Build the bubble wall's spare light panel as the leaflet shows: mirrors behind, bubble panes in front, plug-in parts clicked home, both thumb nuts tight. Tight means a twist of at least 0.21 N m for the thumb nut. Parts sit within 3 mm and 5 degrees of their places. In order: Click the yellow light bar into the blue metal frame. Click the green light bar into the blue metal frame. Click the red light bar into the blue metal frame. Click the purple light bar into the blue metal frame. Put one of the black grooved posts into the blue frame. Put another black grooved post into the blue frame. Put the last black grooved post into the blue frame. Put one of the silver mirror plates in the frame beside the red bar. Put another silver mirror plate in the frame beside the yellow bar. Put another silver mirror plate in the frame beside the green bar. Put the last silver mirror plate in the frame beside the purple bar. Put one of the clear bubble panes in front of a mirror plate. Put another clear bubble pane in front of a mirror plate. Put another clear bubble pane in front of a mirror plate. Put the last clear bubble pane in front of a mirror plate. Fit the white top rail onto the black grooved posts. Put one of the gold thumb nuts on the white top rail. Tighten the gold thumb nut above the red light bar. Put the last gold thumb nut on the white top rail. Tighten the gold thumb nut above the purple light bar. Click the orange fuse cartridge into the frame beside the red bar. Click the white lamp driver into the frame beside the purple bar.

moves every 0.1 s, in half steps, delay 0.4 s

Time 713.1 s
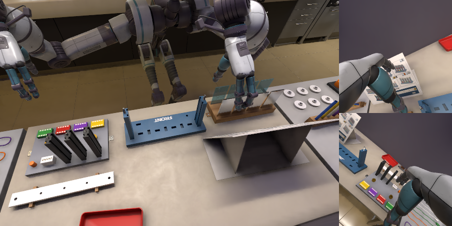C551 R377605372500600500541500409119t521487652i530630654m506630655e345636463 L551598357500600500459500591119t521514652i530370654m506370654e605609451

hold
L510500508e516496508
L528500518496498500500e540488523
L550498533494494500500e569474545
L565496545492492502500e589458563
L573498549492492502500e597446577
L575498547494492502500e587462575
L575494543494494502500e569492563
L575494539494494502500e557510555
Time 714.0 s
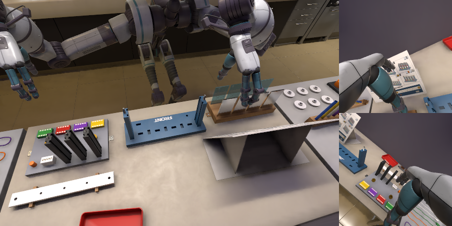C551 R377605372500600500541500409119t521487652i530630654m506630655e345636463 L559598362501600497457503590119t521514652i530370654m506370654e613606456

L575492539492492502500e553510557
L573498543494492502500e551514559
L571498545494492502500e549516559
L571500545492492500500e547518561
L571500545494492500500e545516563
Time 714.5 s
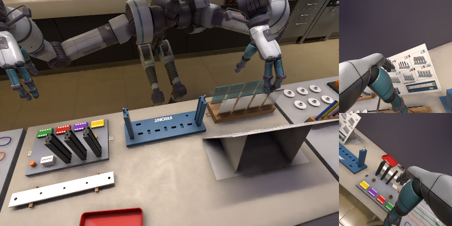C551 R377605372500600500541500409119t521487652i530630654m506630655e345636463 L581597375500599488450510586119t521514652i530370654m506370654e638601478

L571496547494492500500e543510567
L569496547494492502500e539514565
L569494545492492502500e537512567
L561500539494494500500
L550500533496496500500
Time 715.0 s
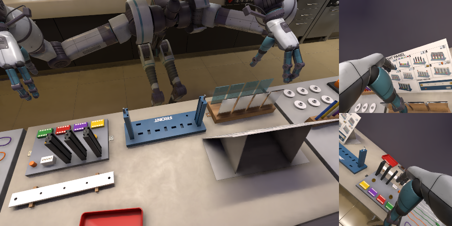C551 R377605372500600500541500409119t521487652i530630654m506630655e345637463 L601597387501598481444516581119t521514652i530370654m506370654e651605495

L530498520498496500500
L512500508
hold
hold
R502502500
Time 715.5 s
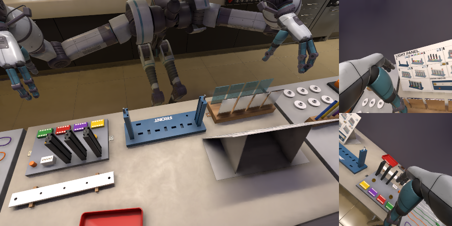C551 R377605372500600500541500409119t521487652i530630654m506630655e345637463 L615596397501597476440520577119t521514652i530370654m506370654e658608508

R512510498500502500500t500503501i500497501m500496500
R524520496500504500500t500507501i500493501m500493500
R538534493500504500500t500510501i500490501m500490500
R550544493500506500500t500510500i500490500m500490500
R554550493500506500500t500510500i500491500m500489500 L500500500
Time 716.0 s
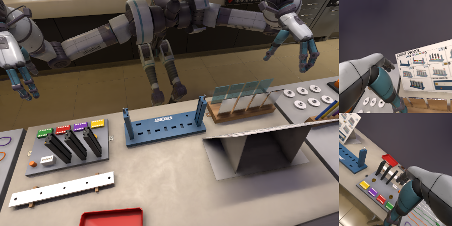C551 R378606372500600500540500408119t521487652i530629654m506629654e345637463 L615596397501597476439520577119t521514652i530370654m506370654e658608510

R554550495500506500500t500510500i500490500m500489500
R554546497500506498500t500511500i500490500m500489500
R554544497500506498500t500511500i500490500m500490500
R554544497500506500500t500511500i500490500m500490500
R554544495498506500500t500502500i500499500m500499500
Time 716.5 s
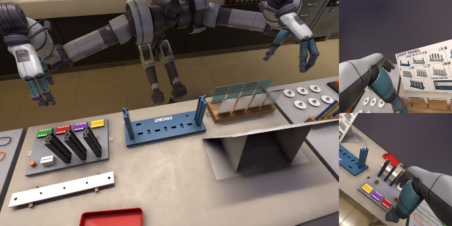C551 R389616370499600500536500407092t522502653i530614655m506614654e345641464 L615596397501597476439520577119t521514652i530370654m506370654e658608510

R554546495498506498500t500511499i500494499m500496499
R552548495500508498500t500499500i500498500m500497500
R552548495500508500500t500502500i500496500m500496500
R550542497500506500500t500506500i500495500m500498500
R540534499500504498500t501517498i500490499m500496499
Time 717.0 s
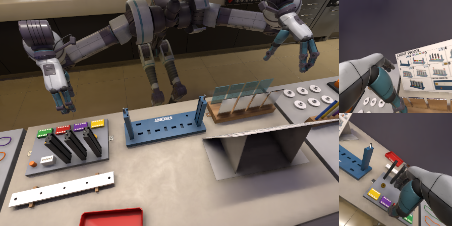C551 R404628369499600500530500405067t522515653i530602655m506602654e346645466 L615596397501597476439520577119t521514652i530370654m506370654e658608510

R526524500t500501500i500499500m500499500
R512514500498502498500t500493500i500504500
hold
R500500500500500500500
hold
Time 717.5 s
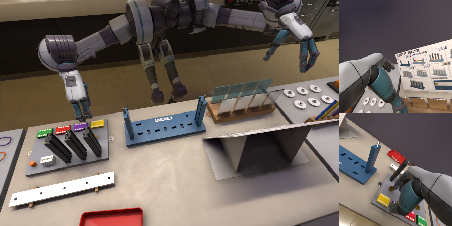C551 R417639368500600501524501403045t522528652i530591654m506596654e346646466 L616596397501597476439520577119t521514652i530370654m506370654e658608510

R500500500t500503500i500498500m500499500 L500500500
R502508500i500499500
R504518498498500500500t500509500i500495500m500498500
R506526496t500500501i500500501m500501500
R506532496498500498500t500504500i500496500m500498500
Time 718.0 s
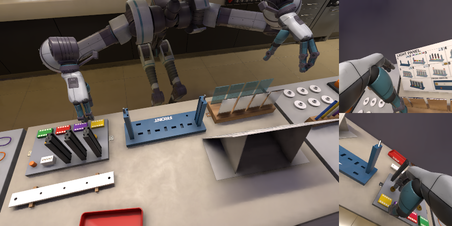C551 R418640368500600500524500403057t522519653i530597654m506597654e346646466 L615596397501597476439520577119t521514652i530370654m506370654e658608510

R506534496496500498500t500497500i500501500m500499500
R508536496e502518516
R508536496498500500500
R504536500
R502538502
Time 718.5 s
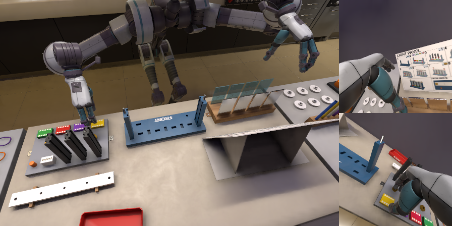C551 R419648367501600498524498403049t522524653i530593655m506595654e347651468 L615596397501597476439520577119t521514652i530370654m506370654e658608510

R500536502
R500530500
R500520500
hold
R500502500
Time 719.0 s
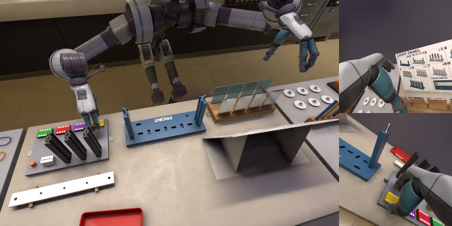C551 R420657367501600498524497403053t522522653i530595655m506595654e347655471 L615596397501597476439520577119t521514652i530370654m506370654e658608510

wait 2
R498504500t500503500i500497500m500497500
R496506502t500504500m500499500
Rt500501500i500499500
R500502500t500503500i500497500m500497500
Rt500504500i500495500m500496500
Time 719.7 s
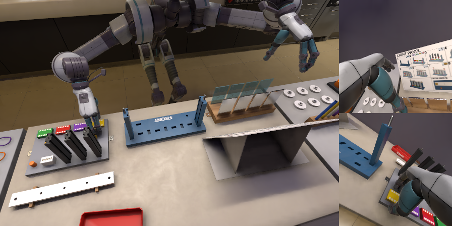C551 R420660367501600497524497403053t522522653i530595655m506595654e348658473 L615596397501597476439520577119t521514652i530370654m506370654e658608510

Ri500495500m500496500
Rt500504500i500495500m500496500
Rt500503500i500494500m500496500
Rt500503500i500494500m500496500
Rt499499500i500499500m500496500
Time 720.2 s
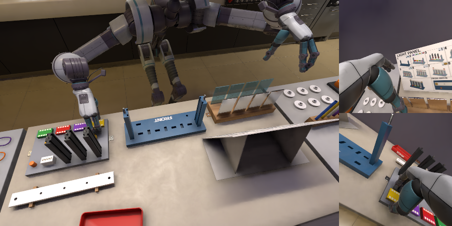C551 R420661367501600497524497403042t522527653i530589655m506590654e348659473 L615596397501597476439520577119t521514652i530370654m506370654e658608510

Rm500496500
Rt500506499i500494499m500499500
Rt501516497i500488497m500497499
Rt502523494i500483495m500494497
Rt502523494m500493497
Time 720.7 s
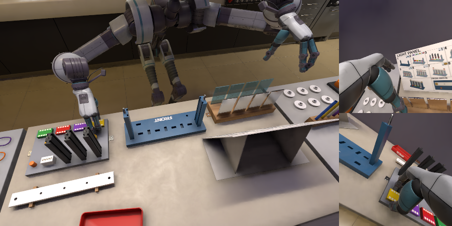C551 R420661367501600497524497403036t522528653i530585655m506585654e348659473 L615596397501597476439520577119t521514652i530370654m506370654e658608510

Rt502524494i500483496m500493498
hold
hold
Ri499483495
hold
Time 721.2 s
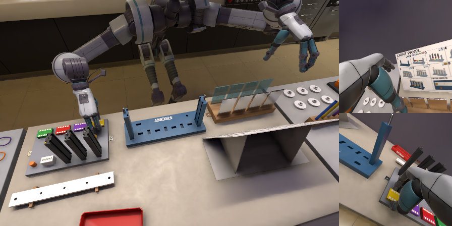C551 R420661367501600497524497403033t522530653i530583654m506584654e348659473 L615596397501597476439520577119t521514652i530370654m506370654e658608510

R500500500
R498496500
R498490500
R500484500
R502478500
R500476500
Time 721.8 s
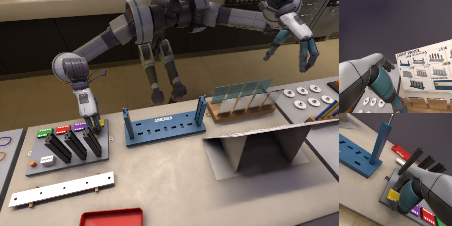C551 R420661367501600498524497403032t521531653i530583655m506584654e348658473 L615596397501597476439520577119t521514652i530370654m506370654e658608510

R500476500
R500474500
R502470502
R502470502
R502472500
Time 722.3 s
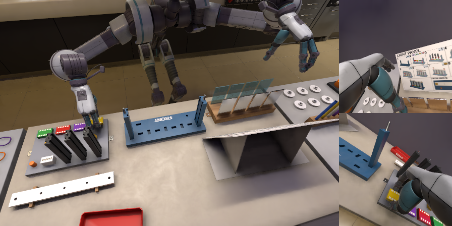C551 R420656367501600497524497403032t521530653i530583655m506584654e348656472 L615596397501597476439520577119t521514652i530370654m506370654e658608510

R500482500
hold
hold
R514498506
R532496516
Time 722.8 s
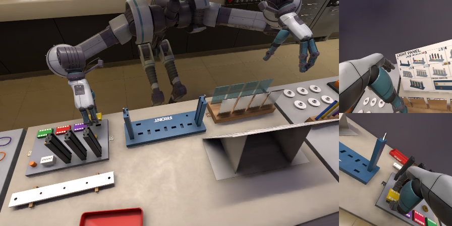C551 R420648367501600497524497403032t521530653i530583655m506584654e347651469 L615596397501597476439520577119t521514652i530370654m506370654e658608510

R550492527
R560488533
R564488533
R566492531
R570496525
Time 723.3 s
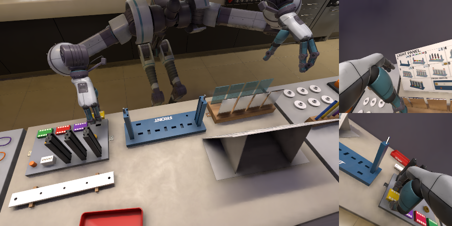C551 R424648370501600497524497403032t521530653i530583655m506584654e347650468 L615596397501597476439520577119t521514652i530370654m506370654e658608510

R574498519
R574496517
R574496519
R574498519
R574502517e522340472
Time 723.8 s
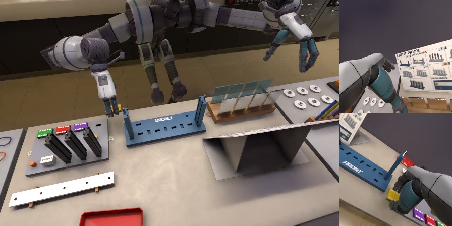C551 R445646378500600497524497403032t521530653i530583655m506584654e345632461 L615596397501597476439520577119t521514652i530370654m506370654e658608510

R574504513
R574504509e551380459
R572500497e559396455
R570502485e567408451
R570504475
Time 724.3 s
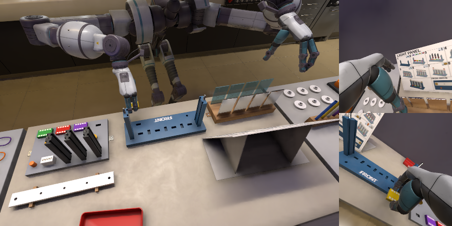C551 R465646383500600498523498403032t521531653i530583655m506584654e350590452 L615596397501597476439520577119t521514652i530370654m506370654e658608510

R570504469
R568504465
R569504463
R567504463
R565508463
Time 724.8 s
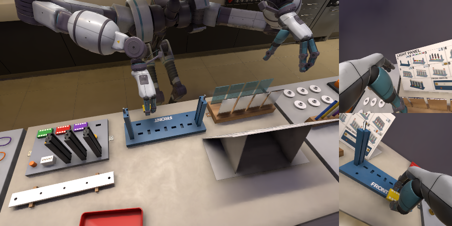C551 R484647379500600498524498403032t521531653i530583655m506584654e369564439 L615596397501597476439520577119t521514652i530370654m506370654e658608510

R561518463
R555528463
R542526467
R526518474
R512506486
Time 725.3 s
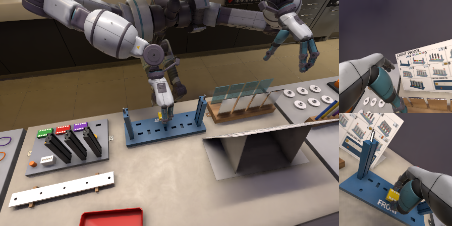C551 R500649371500600498524498403032t521531653i530583655m506584654e387555429 L615596397501597476439520577119t521514652i530370654m506370654e658608510

hold
hold
hold
R502502500
R504506498
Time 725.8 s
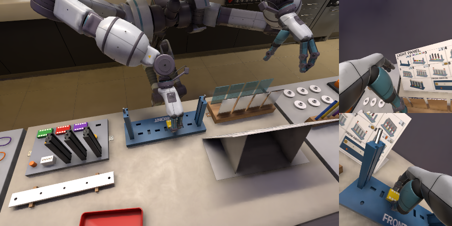C551 R508654364500600498524498403032t521531653i530583655m506584654e399554422 L615596397501597476439520577119t521514652i530370654m506370654e658608510

R502506498
R502504498
hold
hold
hold
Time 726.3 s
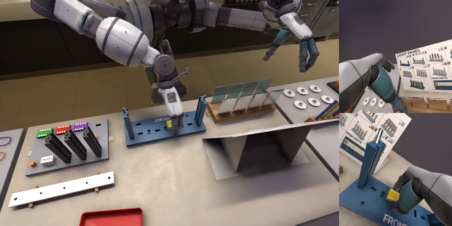C551 R509655364501600497524497403032t521531653i530583655m506584654e400554421 L615596397501597476439520577119t521514652i530370654m506370654e658608510

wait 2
R500504502500502500500
R502508502
R504510500
R502508500
R502508500
R500508500
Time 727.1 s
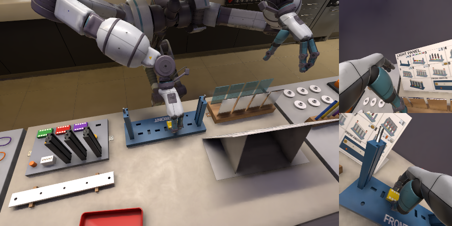C551 R509656364501600497523497403032t521531653i530583655m506584654e400554421 L615596397501597476439520577119t521514652i530370654m506370654e658608510

R500506498
R498506498
hold
hold
hold
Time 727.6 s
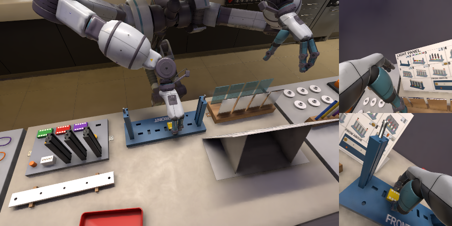C551 R509658364501600497523497403032t521531653i530583655m506584654e401555420 L615596397501597476439520577119t521514652i530370654m506370654e658608510

R500506500
R500510500
R502510500
R502512500
R500514500
R498516498
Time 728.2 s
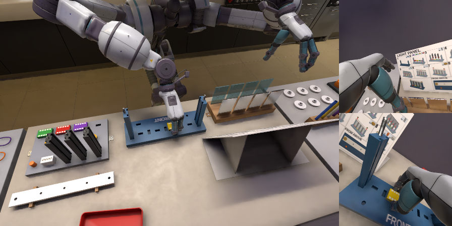C551 R509659364501600497523497403032t521530653i530583655m506584654e401555419 L615596397501597476439520577119t521514652i530370654m506370654e658608510

R498518500
hold
hold
hold
hold
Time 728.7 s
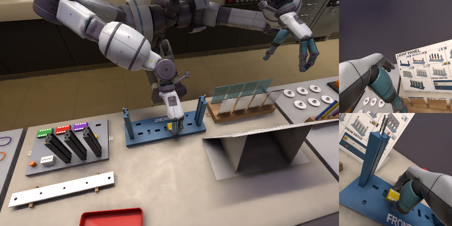C551 R509659364501600498523498403032t520531653i530583655m506584654e401556419 L615596397501597476439520577119t521514652i530370654m506370654e658608510

R498512500t503518496i500487496m500495498
R498506500t502514497i500489497m500496499
R500502502t502511498i500491498m500497499
R500498502t501509498i500492498m500498499
R500494502t501508498i500493498
R500492500t501507499
R500492500t501507499i500494499m500498500
Rt501506499m500499500
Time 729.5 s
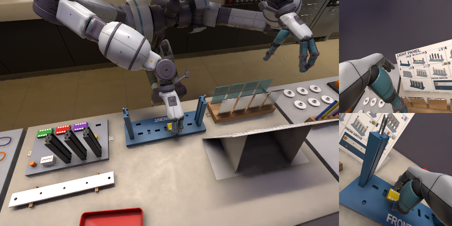C551 R509659364501600498523498403033t521531653i530583655m506584654e401555419 L615596397501597476439520577119t521514652i530370654m506370654e658608510

Ri500495499
hold
Rt500506499
hold
hold
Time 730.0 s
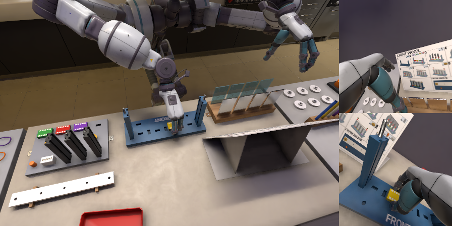C551 R509658364501600497523497403034t521529653i530583655m506585654e401555420 L615596397501597476439520577119t521514652i530370654m506370654e658608510

R500494500t501512498i499491498m500497499
R500488500t502522495i499485496m500494498
R500488500t503529492i499481494m500491497
R500492500i500480494
R500500500t503529491m501491497
R500506500
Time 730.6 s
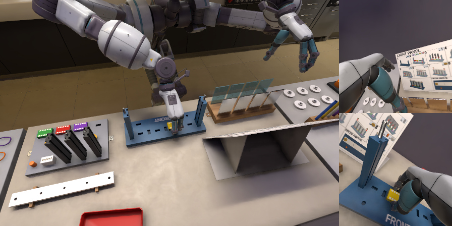C551 R509657364501600497523497403033t520530653i530583655m506585654e401554420 L615596397501597476439520577119t521514652i530370654m506370654e658608510

R500512500
R500512500
R500512500
R500512500
R500514498
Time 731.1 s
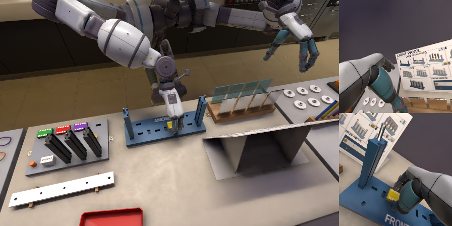C551 R509657364501600497523497403032t520531653i530583655m506584654e401554420 L615596397501597476439520577119t521514652i530370654m506370654e658608510

R498514498
R498518498
R498524498
R498530498
R498534498
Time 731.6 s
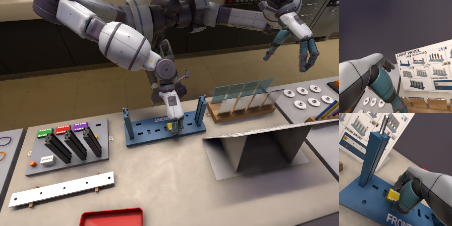C551 R509659364501600498523497403032t520531653i530583655m506584654e401555419 L615596397501597476439520577119t521514652i530370654m506370654e658608510

hold
hold
hold
hold
hold
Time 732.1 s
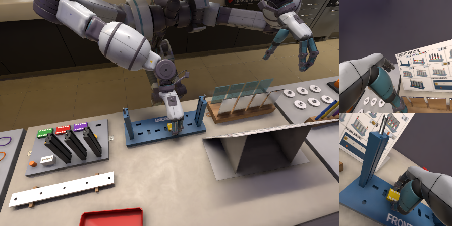C551 R509659364501600498523498403032t520531653i530583655m506584654e402556419 L615595398501597476439520577119t521514652i530370654m506370654e658608510

R498522500
R498512500t503521495i499484496m500493498
R498506500t501507499i500495499m500497500
R500500502t500499500i501500500m500501500
R500498502i500501500
R500496502
R500492500t500500499i500501500m500501500
R498486500t500498500i500502500m500503500
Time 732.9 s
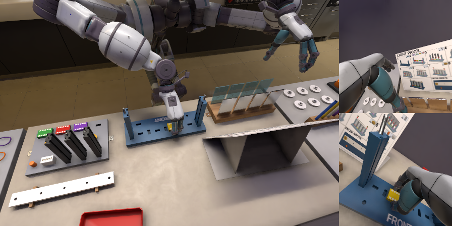C551 R509659364501600498523498403033t520530653i530583655m506585655e401555419 L615596397501597476439520577119t521514652i530370654m506370654e658608510

R498484500t500494500i500508499m500507500
R500484500t501494500i500507499
R500490500t501497501i500504500m500502500
R500494500
Ri500499500
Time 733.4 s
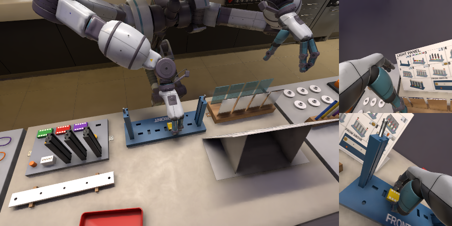C551 R509658364501600497523497403038t520528652i530586655m506587654e401555420 L615596397501597476439520577119t521514652i530370654m506370654e658608510

hold
hold
R502500500
R502498502t500503500i500498500m500499500
Rt500506500i500495500m500495500
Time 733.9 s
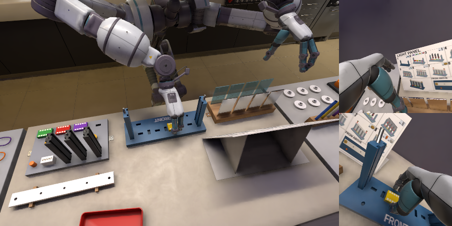C551 R509655364501600497523497403047t521524654i530591655m506592654e400554421 L615596397501597476439520577119t521514652i530370654m506370654e658608510

hold
R500500500t500506500i500495500m500495500
Rt500505500i500495500m500495500
Rt500505500i500495500m500495500
Rt500505500i500495500m500495500
Rt500505500i500495500m500495500
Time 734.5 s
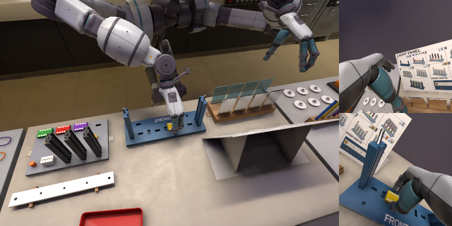C551 R509655365501600497523497403036t521530654i530586655m506587654e400553421 L615596397501597476439520577119t521514652i530370654m506370654e658608510

Rt500505500i500495500m500495500
Rt500506500i500495500m500495500
Rt500506500i500495500m500495500
Rt500506500i500495500m500495500
Rt500506500i500495500m500495500
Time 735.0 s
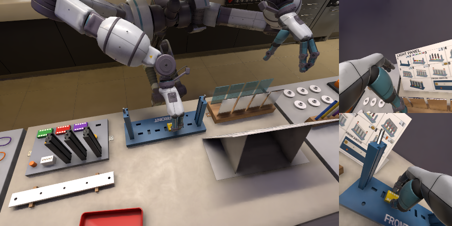C551 R509655365501600497523497403022t521537654i530579655m506579654e400553421 L615596397501597476439520577119t521514652i530370654m506370654e658608510

Rt500506500i500494500m500495500
Rt500506500i500494500m500495500
Rt500505500i500494500m500495500
Rt500503499i500498499m500499500
R500504500t500506498i500495498m500498499
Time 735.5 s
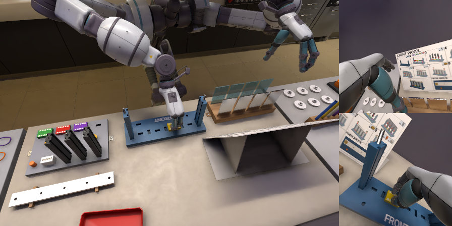C551 R509655365501600497523497403003t522547654i530570655m506571655e400553421 L615596397501597476439520577119t521514652i530370654m506370654e658608510

R500508498t501509497i500494498m500497499
R502510498t501513496i499491497m500496498
R502510500i499491497
R500514500t501510496i499492497m500499499
R498518498t502510497m500499500
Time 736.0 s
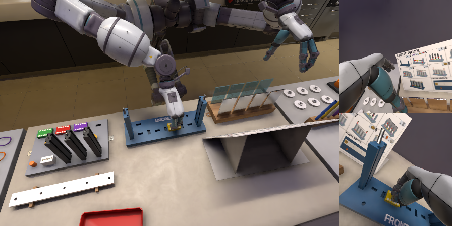C551 R509655365501600497523497403000t521551653i530566655m506566654e400553421 L615596397501597476439520577119t521514652i530370654m506370654e658608510

R498524498
R498528498t502511497i500491497
R498530496t502508497i500492497
R498532496t502507498i500493498
Rt502506498
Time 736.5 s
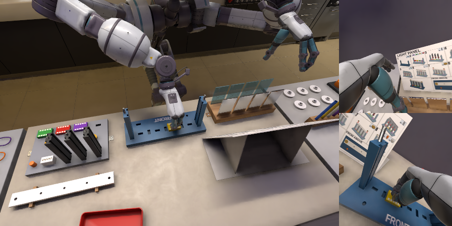C551 R509656365501600497523497403000t520553653i530566655m506564653e401554420 L615595398501597476439520577119t521514652i530370654m506370654e658608510

Rt502507498
Rt502506498m500499500
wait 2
R498524498
R498516498
R498506498
R498498498
R498494500t501502499i499499499m500503500
R500492502t501501500m500501500
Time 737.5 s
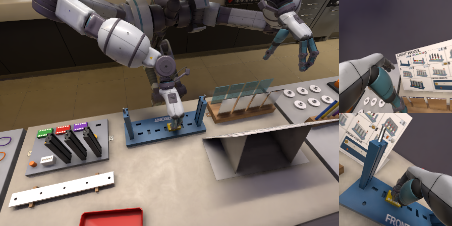C551 R509656365501600497523497403000t520553653i530565655m506564654e401554420 L615595398501597476439520577119t521514652i530370654m506370654e658608510

R500494502t501495500i500505500m500505500
Rt501491500i500510501m500507501
Rt501488500i500512501m500510501
Rt500488500i500510499m500511500
Rt500488500i500509499m500511500
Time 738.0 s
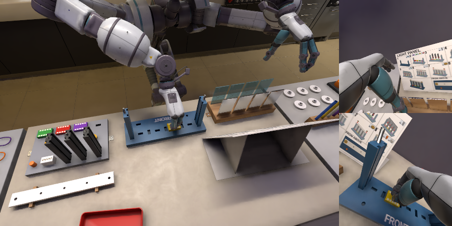C551 R509655365501600498523497403000t521552653i530566655m506566654e400553421 L615596397501597476439520577119t521514652i530370654m506370654e658608510

Rt500489500i500509499m500511500
Rt500489500i500510500m500511500
Rt500491500i500508500m500508500
Rm500505500
hold
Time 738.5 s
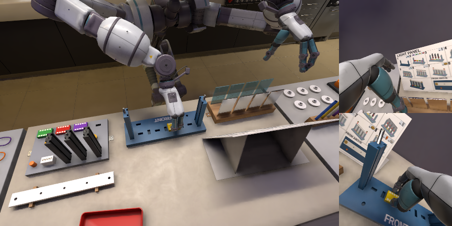C551 R509655365501600497523497403023t521536653i530580655m506580654e400553421 L615596397501597476439520577119t521514652i530370654m506370654e658608510

hold
hold
hold
hold
hold
